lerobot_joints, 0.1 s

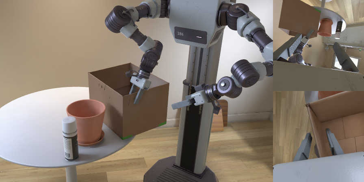R joints 91 8 -136 127 -72 -42 53, 412 -154 214, 40 -15 -91, -35 -94 0, 45. L joints 54 54 -58 95 -62 28 32, 480 148 335, -4 -83 -55, 100 -7 4, 104. Torso joints 884. Camera 1520 605 905, -75 -50 -42, -56 83 3
{"right_j1.pos": 90.6, "right_j2.pos": 7.6, "right_j3.pos": -135.8, "right_j4.pos": 126.8, "right_j5.pos": -72.3, "right_j6.pos": -42.5, "right_j7.pos": 52.6, "right_grip.pos": 43, "left_j1.pos": 53.7, "left_j2.pos": 53.6, "left_j3.pos": -57.8, "left_j4.pos": 94.7, "left_j5.pos": -62.5, "left_j6.pos": 27.7, "left_j7.pos": 32.3, "left_grip.pos": 100, "t1.pos": 884.2}

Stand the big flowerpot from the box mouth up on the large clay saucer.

{"right_j1.pos": 90.7, "right_j2.pos": 7.5, "right_j3.pos": -135.8, "right_j4.pos": 126.9, "right_j5.pos": -72.4, "right_j6.pos": -42.4, "right_j7.pos": 52.8, "right_grip.pos": 40, "left_j1.pos": 53.8, "left_j2.pos": 53.6, "left_j3.pos": -57.8, "left_j4.pos": 94.7, "left_j5.pos": -62.5, "left_j6.pos": 27.7, "left_j7.pos": 32.4, "left_grip.pos": 100, "t1.pos": 884.2}
